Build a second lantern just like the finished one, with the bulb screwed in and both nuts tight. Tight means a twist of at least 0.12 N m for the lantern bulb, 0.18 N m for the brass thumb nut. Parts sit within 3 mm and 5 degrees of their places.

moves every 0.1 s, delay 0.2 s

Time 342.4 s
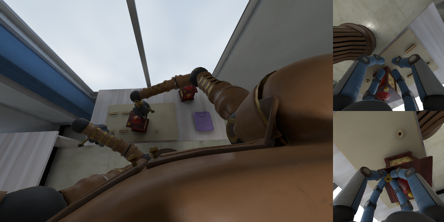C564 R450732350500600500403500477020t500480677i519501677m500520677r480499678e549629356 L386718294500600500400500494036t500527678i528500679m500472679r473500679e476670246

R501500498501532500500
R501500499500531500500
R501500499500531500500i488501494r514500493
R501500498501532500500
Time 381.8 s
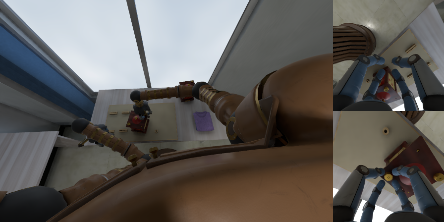C564 R450731350500600500400500506036t500472679i528500679m500527679r472500679e552641347 L386718294500600500400500494036t500527678i528500679m500472679r473500679e476670246

R500500499500470500500
R500501499500477500500
R500501499500486500500
R501500499500494500500
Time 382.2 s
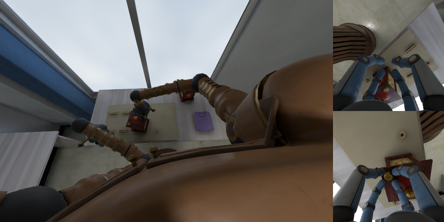C564 R450731350500600500412500453036t500472679i528500679m500527679r472500679e550633354 L386718294500600500400500494036t500527678i528500679m500472679r473500679e476670246

R501499499e498497502
Re498497502
hold
Rt500505500i495500500m500495500r505500500
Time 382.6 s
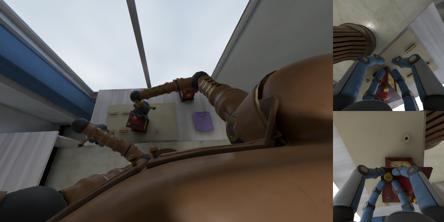C564 R450732350500600500419500442036t500472679i528500679m500527679r472500679e550631355 L386718294500600500400500494036t500527678i528500679m500472679r473500679e476670246

Rt500510500i490500500m500489500r510500500
Rt500512500i488500500m500488500r512500500
Rt500509500
Rt500504497i493500495m500493495r506500496
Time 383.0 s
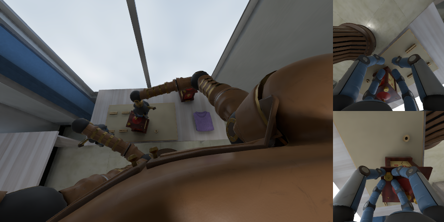C564 R450732350500600500419500442024t500478679i523500679m500522680r478500679e549630355 L386718294500600500400500494036t500527678i528500679m500472679r473500679e476670246

Rt500510492i483500488m500483488r515500489
Rt500516487i474499481m500474481r524500482
Rt500514491i478499486m500478486r520500487
Rt500510494i484499491m501484491r514500492
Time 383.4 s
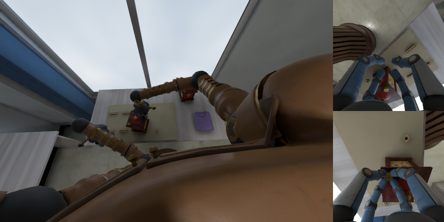C564 R450732350500600500419500442021t500479679i521500679m500520679r480500679e549630355 L386718294500600500400500494036t500527678i528500679m500472679r473500679e476670246

Rm501485491
hold
Rt500511494
R500498499500502500500
R500498500500505500500
R501498500500510500500
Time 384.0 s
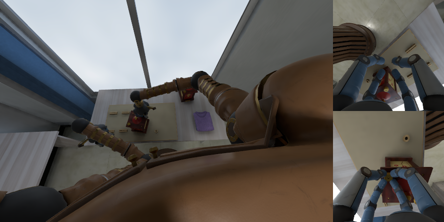C564 R450732349500600500418500442021t500479678i521500678m500520678r480500678e549631355 L386718294500600500400500494036t500527678i528500679m500472679r473500679e476670246

R501498499500516500500
R501498499500521500500t500511494i482500490m500483490r515499491
R501498499500524500500t500513493i480501488m499481489r518497490
R501498499501526500500t500514492i478502486m497478487r520496488e502511491
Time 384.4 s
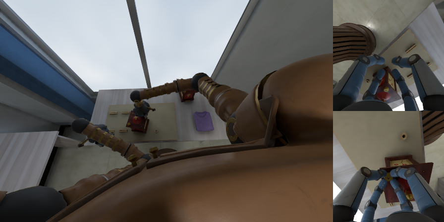C564 R450732350500600499409500459020t500480678i520499678m502519678r481502678e551634352 L386718294500600500400500494036t500527678i528500679m500472679r473500679e476670246

R501498499501527500500t500515492i477503486m497477486r521496488
R500498499500526500500m496477486
R500498499500525500500r520495488
R500499499501522500500
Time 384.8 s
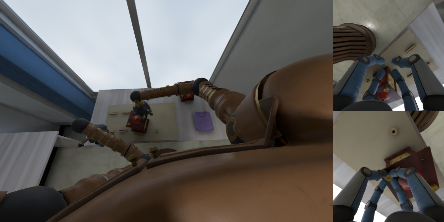C564 R450732349500600500400500493019t500481677i520498678m502519678r481502677e552639349 L386718294500600500400500494036t500527678i528500679m500472679r473500679e476670246

R500498499501520500500e501508493
R501498499500518500500t500515491i477504486m496478486
R500499499500515500500
R500498499500513500500
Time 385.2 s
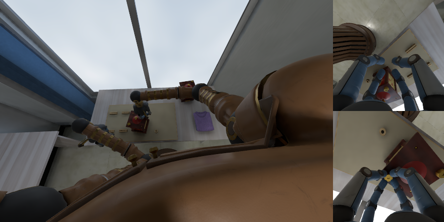C564 R450732350500600500404500528019t500481678i520498678m502519678r481501677e553644344 L386718294500600500400500494036t500527678i528500679m500472679r473500679e476670246

R500498499500513501500i477505486r520495487
R500498499501514501500t500513492i480505488m496480488r518494489
R500498499501514500500t500510495i485505492m496486492r513494493
R500498499500513500500e498503497
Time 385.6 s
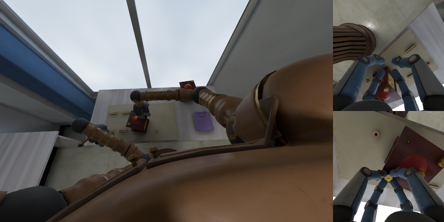C564 R450732350500600499412500548019t500480677i520499678m501519678r481501677e553647341 L386718294500600500400500494036t500527678i528500679m500472679r473500679e476670246

R500498499500513500500t500510494i485504491
R500499499500513500500r514497492
R501499499500514500500
R501498499501514500500i486501492r514499492
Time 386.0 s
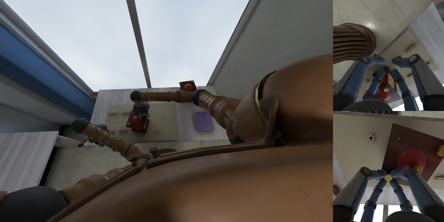C564 R450732350500600500424500565020t500480678i519501677m500519678r480498678e553650338 L386718294500600500400500494036t500527678i528500679m500472679r473500679e476670246

R500498499501513500500
R500498499500513500500
R500498499500514500500
R500498499500514500500e498504495
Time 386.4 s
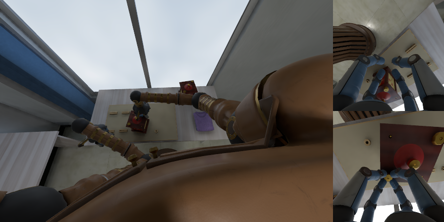C564 R450732350500600500439500580020t500480677i519501677m500519678r480498677e553653335 L386718294500600500400500494036t500527678i528500679m500472679r473500679e476670246

R500498499500513500500
R500499499501513500500
R500499499501514501500t500512493i485501491m498485491r515499491
R500499499500514501500t500513493i482501490m498482490r517499490
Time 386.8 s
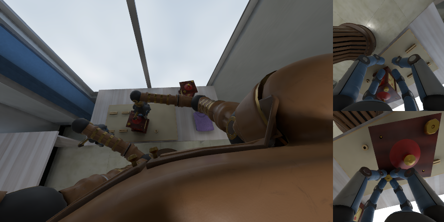C564 R450732350500600500457500590019t500480677i519500677m500519678r481499677e552655332 L386718294500600500400500494036t500527678i528500679m500472679r473500679e476670246

R500499499500514500500t500515491i480501488m498480488r520499488
R500499499500514500500t500516491i479501487m497479487r521498487
R500499499500513500500i479502487e498503496
R501499499501512500500
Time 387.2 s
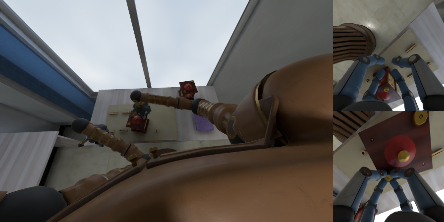C564 R450732350500600500477500597019t500480677i519499677m501519677r481500677e552659328 L386718294500600500400500494036t500527678i528500679m500472679r473500679e476670246

R501499499501508500500
R500499499500506500500
R500499499500505500500
R500498499500505500500
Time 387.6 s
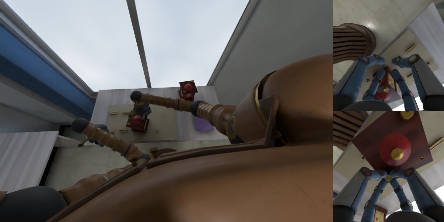C564 R450732350500600500494500600018t500481677i519499677m501518677r481500677e552660325 L386718294500600500400500494036t500527678i528500679m500472679r473500679e476670246

R501498499500505500500
R500499499500499500500
Ri479504487m495479487r520496488
hold
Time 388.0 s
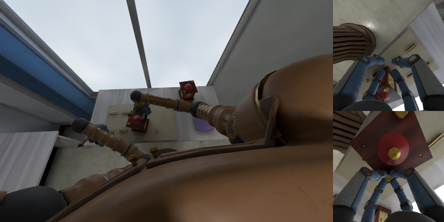C564 R450732350500600500501500600018t500481677i519499677m501518677r481501677e551661324 L386718294500600500400500494036t500527678i528500679m500472679r473500679e476670246

hold
hold
R500499499500502500500t500518489i475503484m495475484r524496485
R500500499500503500500t500520487i473503482m495472482r527496482
R500500499500504500500i472503482m495472481r528496482
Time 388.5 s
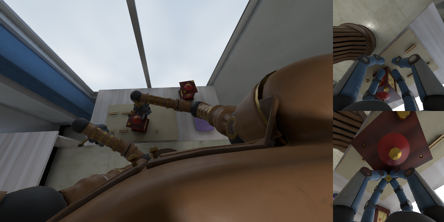C564 R450732350500600500498500600018t500481677i519499677m501518677r481500677e551661324 L386718294500600500400500494036t500527678i528500679m500472679r473500679e476670246

R500499499500504500500
R500499499501504500500t500520487
R500499499501504500500
R501499500500504500500
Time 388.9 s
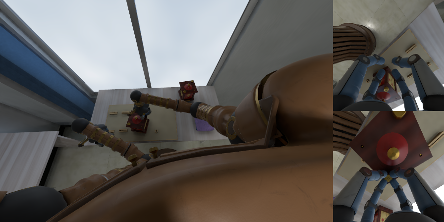C564 R450732350500600500504500600018t500481677i518499677m501518677r481500677e551662323 L386718294500600500400500494036t500527678i528500679m500472679r473500679e476670246

R501499500500504500500
R501499500500504500500
R501499499500504500500
R500499499500504500500i472504482m494472481r528495482
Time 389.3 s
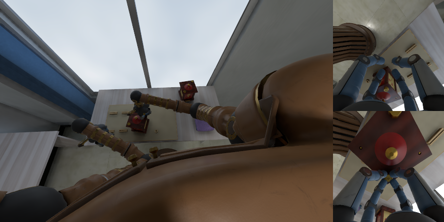C564 R450732350500600500509500600018t500481677i519499677m501518677r481500677e551662322 L386718294500600500400500494036t500527678i528500679m500472679r473500679e476670247

R500499499500504500500
hold
R501499499500502500500
hold
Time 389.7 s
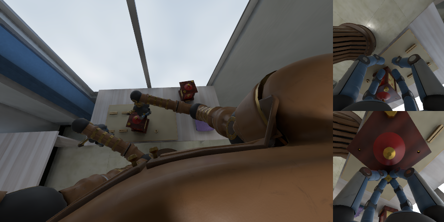C564 R450732350500600500513500599018t500481677i518499677m501518677r481500677e550663322 L386718294500600500400500494036t500527678i528500679m500472679r473500679e476670246

R501499500501502500500
hold
R501499500500502500500
Ri472505482m493472481r528494482
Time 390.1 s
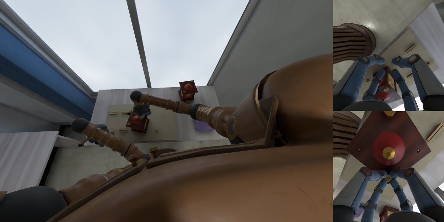C564 R451732350500600500515500599018t500481677i519499677m501518677r481500677e551663321 L386718294500600500400500494036t500527678i528500679m500472679r473500679e476670247

R500499500500502500500
hold
R501499499500502501500
hold
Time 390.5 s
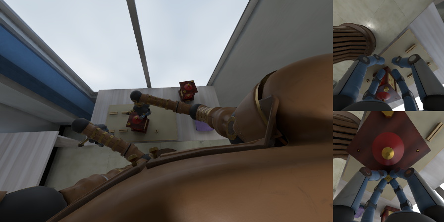C564 R450732350500600500517500599018t500481677i518499677m500518677r481500677e550663321 L386718295500600500400500494036t500527678i528500679m500472679r473500679e476670247

R501499500500502500500
hold
R500499500501502500500
hold
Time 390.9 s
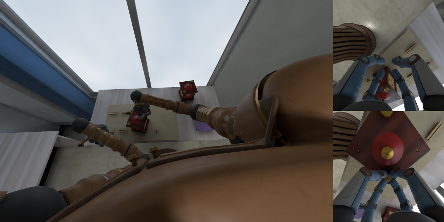C564 R450732350500600500518500598018t500481677i518499677m500518677r481500677e551663320 L386718294500600500400500494036t500527678i528500679m500472679r473500679e476670247

R501499500500502500500
hold
R500499500500502500500
R500499500500503500500
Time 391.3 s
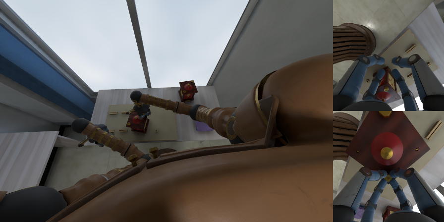C564 R450732350500600500520500598018t500481677i518499677m500518677r481500677e550663320 L386718295500600500400500494036t500527678i528500679m500472679r473500679e476670247

hold
hold
R501499500500502500500
hold
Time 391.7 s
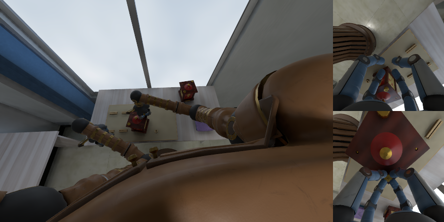C564 R450732350500600500522500598018t500481677i518499677m500518677r481500677e550664320 L386718295500600500400500494036t500527678i528500679m500472679r473500679e476670247

R500499499501502500500e500498503
R500499499501502500500
R501499499500502500500
Rt500521487i473506482m494472482r528494481
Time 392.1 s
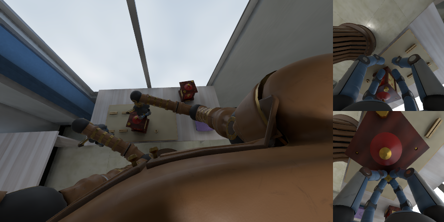C564 R450732350500600501523499597018t500481677i518499677m500518677r481500677e550663320 L386718295500600500400500494036t500527678i528500679m500472679r473500679e476670247

R500499499500500500500
hold
hold
hold
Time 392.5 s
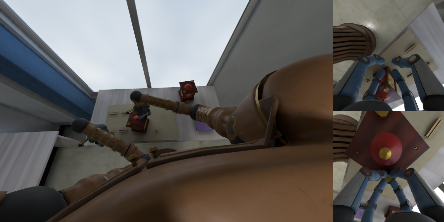C564 R450732350500600500523500597018t500481677i518500677m499518677r481500677e550663320 L386718294500600500400500494036t500527678i528500679m500472679r473500679e476670247

hold
R500499499500502500500
R500499499500504500500
R500499499500504500500
R500499500500504500500
R501499500500504500500
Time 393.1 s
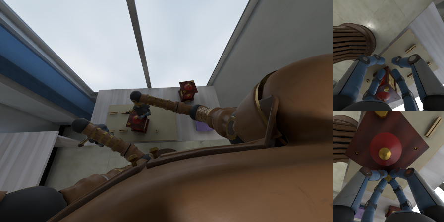C564 R450732350500600500525500597018t500481677i518500677m499518677r481500677e550663320 L386718294500600500400500494036t500527678i528500679m500472679r473500679e476670247

R501499499501504500500
R501499500501504500500
R500499500500503500500
hold
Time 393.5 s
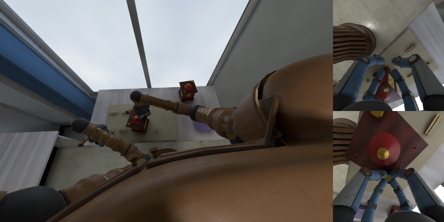C564 R450732350500600501530499595018t500481677i518500677m499518677r481500677e550664319 L386718295500600500400500494036t500527678i528500679m500472679r473500679e476670247

hold
Rt500511494i486503492m497485492r515496491
Rt500501500i499500500m500499500r501500500
Rt500499500i501500500m500501500r499500500
R501500499t500499500i501501500m500502500r499500500
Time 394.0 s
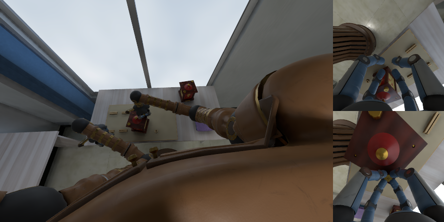C564 R450732350500600500532499595019t500480677i519499677m500519678r480500677e549664319 L386718295500600500400500494036t500527678i528500679m500472679r473500679e476670247

Rt500499499i502501499m499502499r499500499
Rt500498499i502501499m499503499r498500499
Rt500490500i511501500m500511500r490500500
Rt500482501i516500501m500516501r483500501
R500499499t500480502i520500502m501520502r480500502
